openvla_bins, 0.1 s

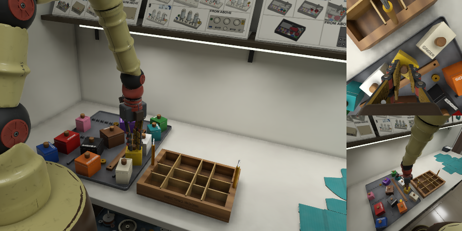R -156 115 1082, -5 89 45, -77 25 -59, 18. Base. Camera 1545, 6 -89 -45

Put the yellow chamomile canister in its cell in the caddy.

129 119 124 128 128 128 1 128 128 128
